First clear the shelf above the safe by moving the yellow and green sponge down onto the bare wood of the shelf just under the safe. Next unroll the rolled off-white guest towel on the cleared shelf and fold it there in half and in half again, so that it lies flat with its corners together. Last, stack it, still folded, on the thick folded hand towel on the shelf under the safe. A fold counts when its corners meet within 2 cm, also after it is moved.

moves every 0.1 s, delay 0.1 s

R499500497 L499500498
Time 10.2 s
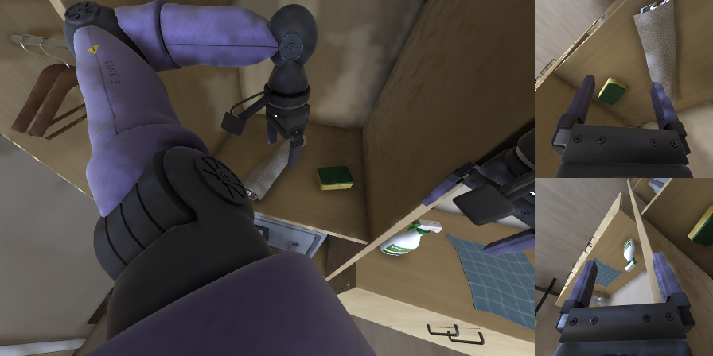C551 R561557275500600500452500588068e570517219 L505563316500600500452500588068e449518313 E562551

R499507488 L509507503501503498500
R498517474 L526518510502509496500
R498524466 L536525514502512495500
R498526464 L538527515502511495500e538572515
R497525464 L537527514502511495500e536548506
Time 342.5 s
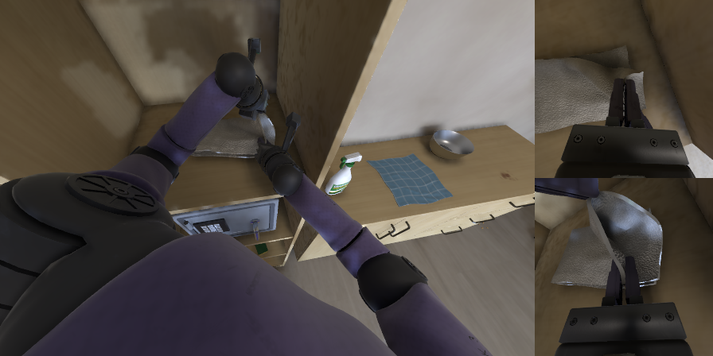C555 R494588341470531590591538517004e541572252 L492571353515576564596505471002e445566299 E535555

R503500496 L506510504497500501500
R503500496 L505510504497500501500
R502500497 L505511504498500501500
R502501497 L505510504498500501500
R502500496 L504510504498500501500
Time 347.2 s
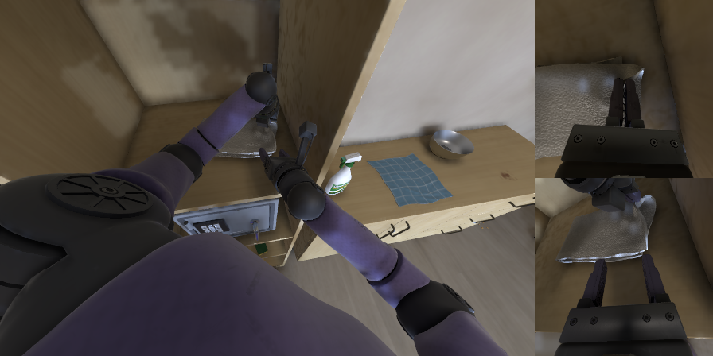C555 R500583326470532590593531520043e553576244 L498588364506582556598506481002e455567301 E535555

L502505501501496500504
L502504500500497500509
L501502499
L500500499500499500513
hold
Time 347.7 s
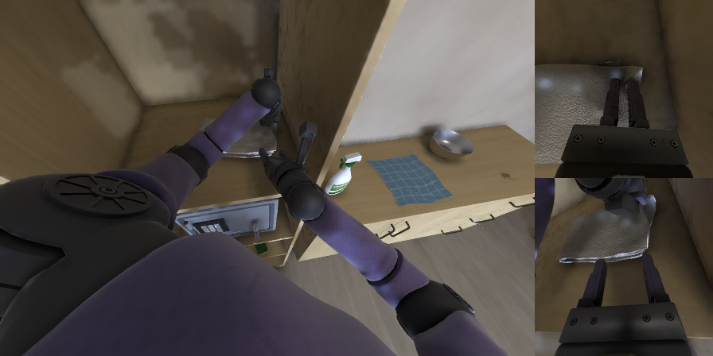C555 R500583326470532590593531520043e553576244 L499591366504582557599505487011e457568301 E535555

L500499497501500500509
L500498497
L500497498
L499491497
L497485497501500499500
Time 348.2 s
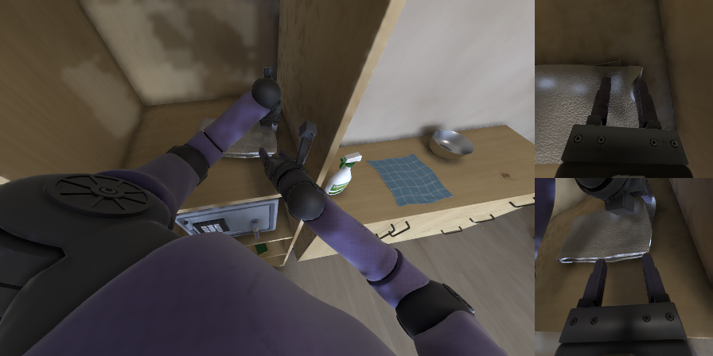C555 R500583326470532590593531520043e553576244 L498591366503582558599505487030e457568301 E535555

L494483496502500498500
L489483495502499498500
L480485492504497499500e486501496
L472487489505495499500e478503491
L466488488506494498500e472501489
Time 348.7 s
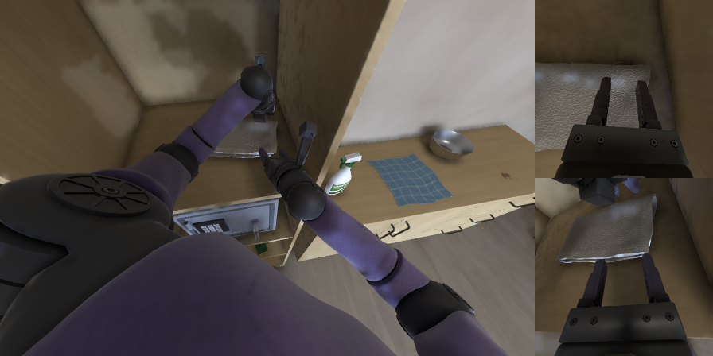C555 R500583326470532590593531520043e553576244 L493583364504579561599503489030e452567300 E535555

L464489488506494498500
L464489488506494498500
L468489489506495499500
L481493493504497500500
L494498496
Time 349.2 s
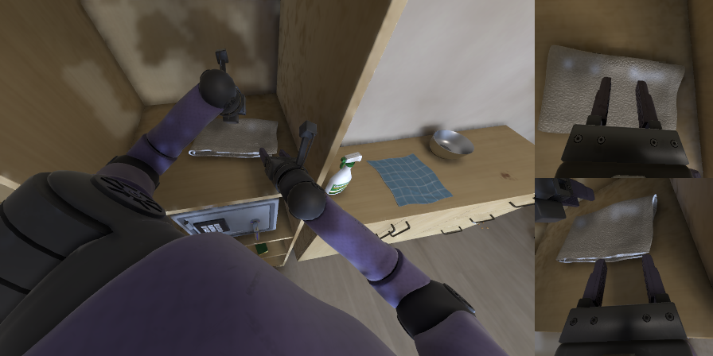C555 R500583326470532590593531520043e554575244 L474576358500571570600500499030e435566292 E535555

hold
hold
hold
L499499498
L490502496499496500488
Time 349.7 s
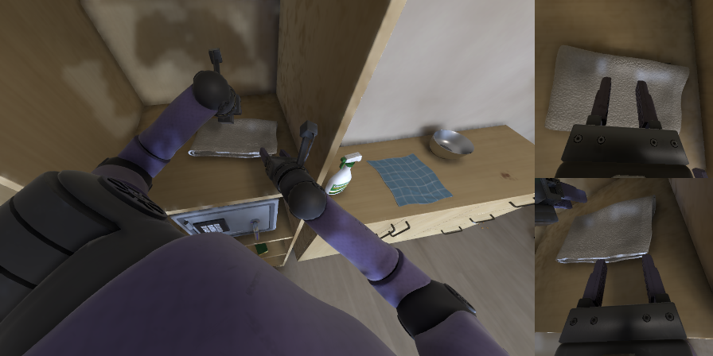C555 R500583326470532590593531520043e554575244 L473576358499571571600500501030e433566292 E535555

L474508494498489499500
L464513493498485499478e491505486
L461514492498484500500e492506485
L464514492498486500493e494505488
L472514494498489500500
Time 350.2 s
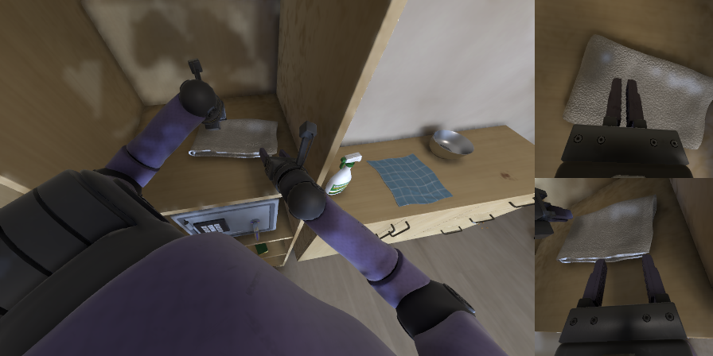C555 R500583326470532590593531520043e554576244 L459582356487573567598499520006e429568286 E535555

L483516495499492500500
L493517496
L498515497500499501500
L498512498
L497508497
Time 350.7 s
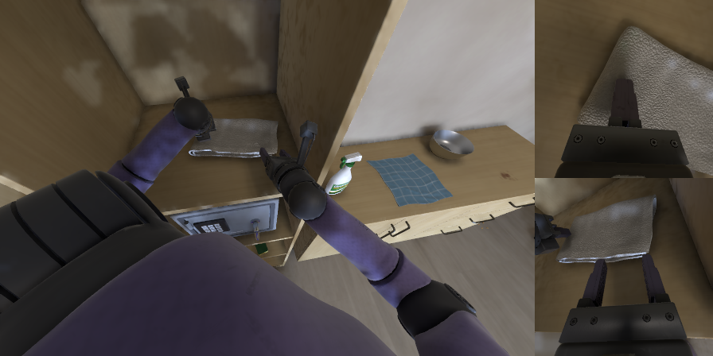C555 R500583326470532590593531520043e554575244 L450590355479574564595500532000e428570281 E535555

L495503497
L494500497
L494499498
L494498498
L494499497
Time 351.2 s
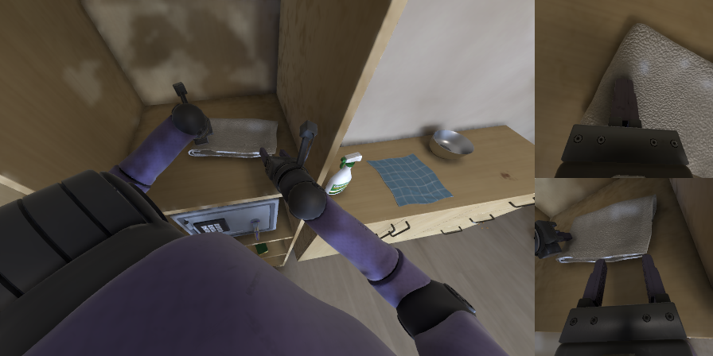C555 R500583326470532590593531520043e554575244 L447593355479574564595500532000e427570279 E535555

L495499497
hold
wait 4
L501499498
hold
hold
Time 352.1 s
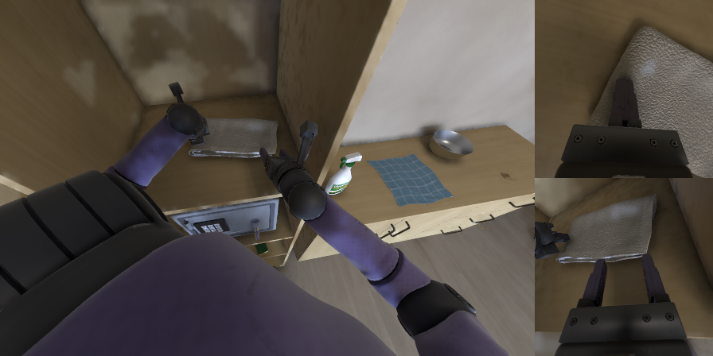C555 R500583326470532590593531520043e554575244 L445593354479574564595500532000e426570278 E535555

L499501498
L498502498
L496502498
L494500498
L494499497
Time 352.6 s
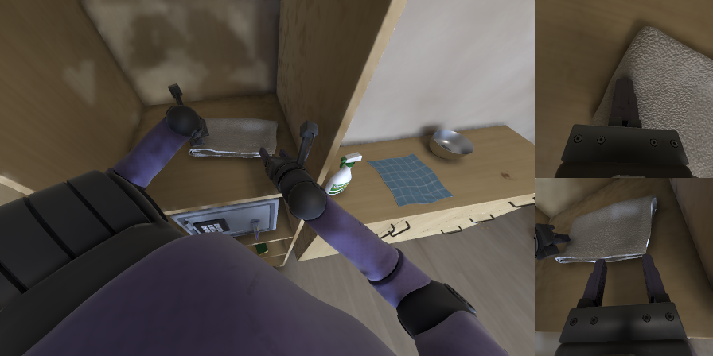C555 R500583326470532590593531520043e554575244 L444594354479574563595500532000e425570277 E535555

L494499497
L494499498
L494499498
hold
hold
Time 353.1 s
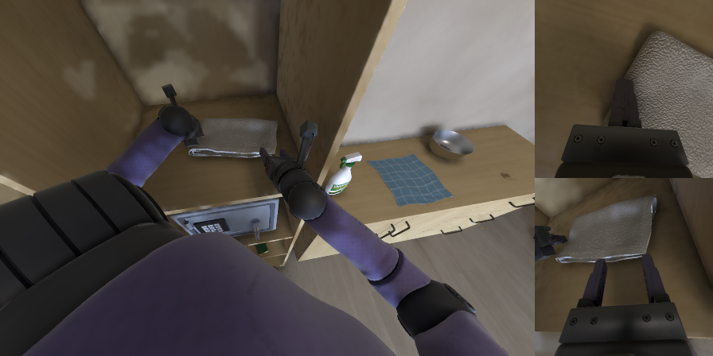C555 R500583326470532590593531520043e554575244 L441594354479574564595500532000e424570275 E535555

hold
R508502477495498496489 L499491497
R515504456491497493477 L498482497
R520507450490496492500 L500480496499501500500
R523509453490497492500 L505481496499502500518
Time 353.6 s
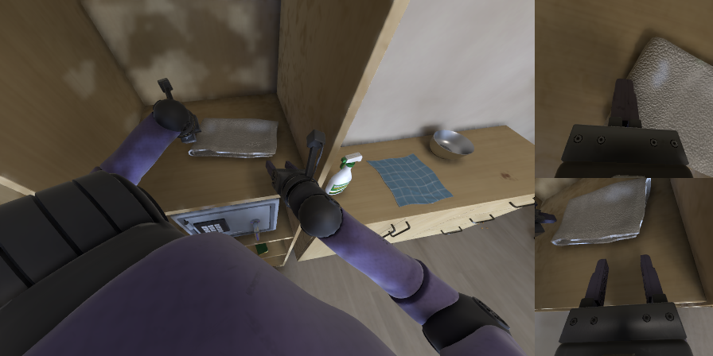C555 R505584314470542586594526520032e561575240 L440589354479574563595500532000e424568275 E535555

R528513459491498493500 L516484498499503500500e504496513
R532518465492498493500 L528487499498504499536
R536520469492499493500 L535489498497505499500
R539521470492500493500 L538490497497506499528
R539522469493500493500 L538491497498506500500
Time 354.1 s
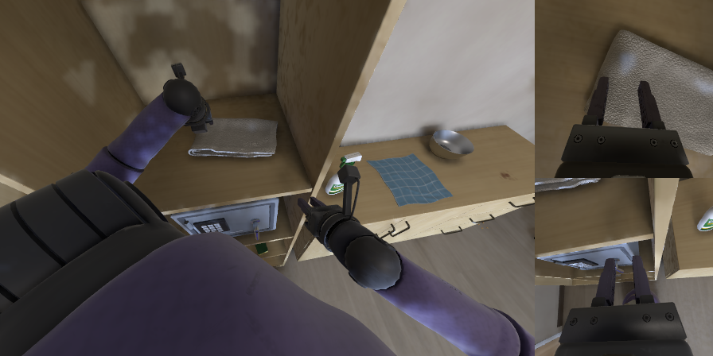C555 R520592296473557578596518520020e577570225 L451583354484577562597500525036e425565284 E535555

R539521469493500494500 L537493496497506500504e519498521
R539521469493500494500 L536498496496506500500e524503520
R539522470493500493500 L536502497496506501500e526504518
R539522470493500493500 L536505498496506502500e528505516
R540521470493500494500 L535507498495506503500e530506514
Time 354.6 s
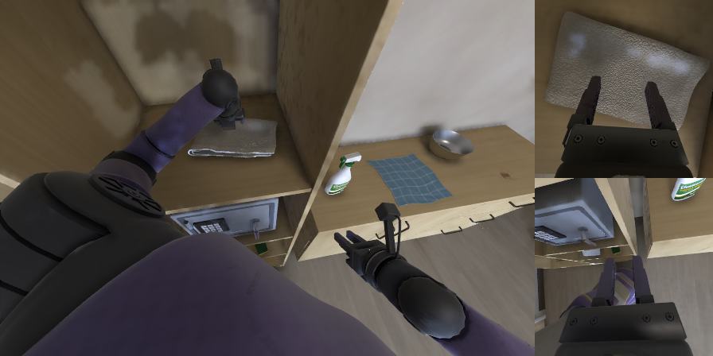C555 R543605279482571568598507518020e586560206 L473581353489581558599503514054e435565295 E535555

R539521470493500494500 L534508497495507503500
R536519472493500494500 L532507497496506502500
R521512482496500496500 L519504497498504501500
R506503493 L505500498
L498500499500500500500
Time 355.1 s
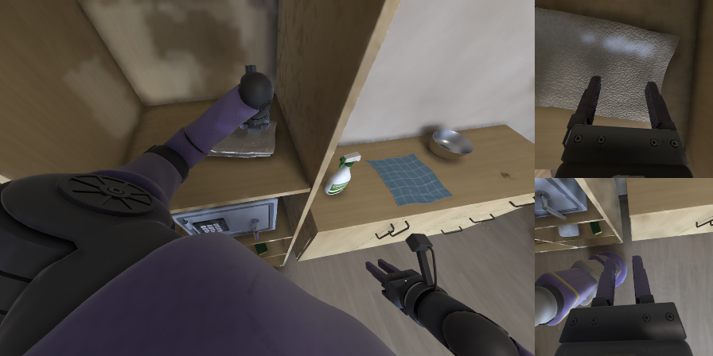C555 R560615267489579561598500518020e587551193 L488585353491584553600509504054e448567301 E535555

R497499500
hold
L500499499
R499500500
R498500500
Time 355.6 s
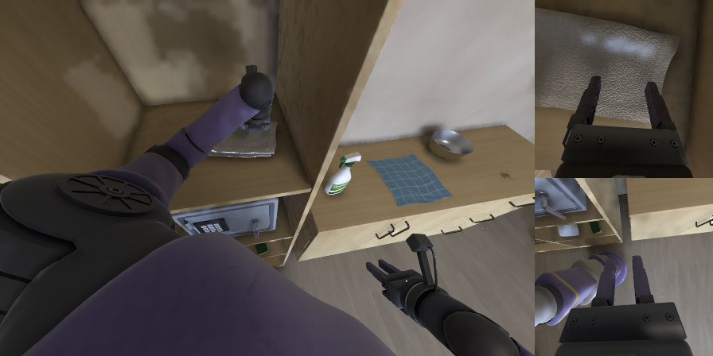C555 R560614267489579561598500518020e587551193 L488585353490584553600509504054e449567300 E535555

R498500500
hold
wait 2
R499499498 L499500499
R499496498e499498500 Le502498499
R499493499e499496501 L499500498
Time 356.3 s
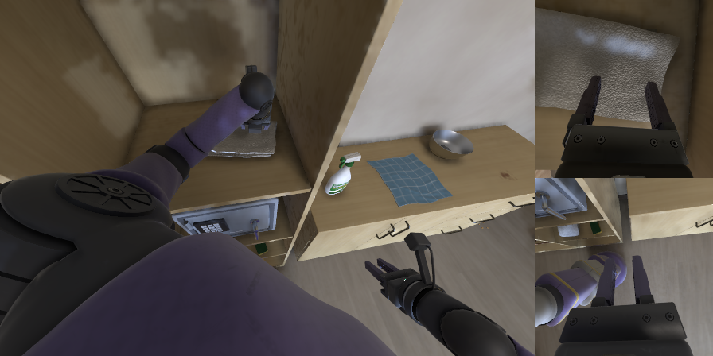C555 R559614267489579561598500518020e587551194 L488585353490584553600509504054e448567300 E535555

R499490499e500491502 L499500498e501494498
R499488499e500488502 Le501492497
R500485499e500486502 Le501490496
R499483499e500484502 Le500488496
R499482498e500483502 Le501487496
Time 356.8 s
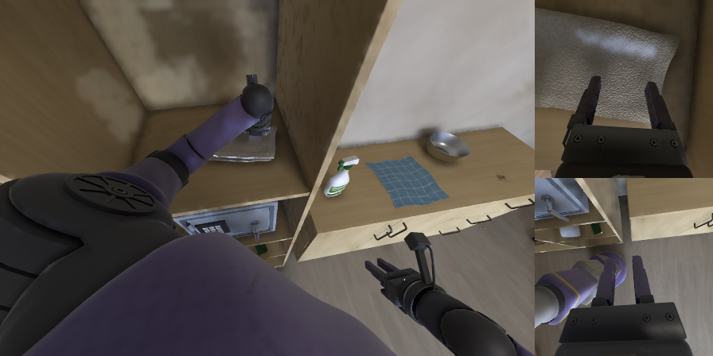C555 R559614267489579561598500518020e587552193 L488591353490584553600509504054e448569299 E535555

R499481498e500481502 Le501487495
R499480499e500480502 L499500498e502486495
R499479499e500480502 Le502485496
R499479499e500480502 Le502485496
R499480499e500481502 Le503485496
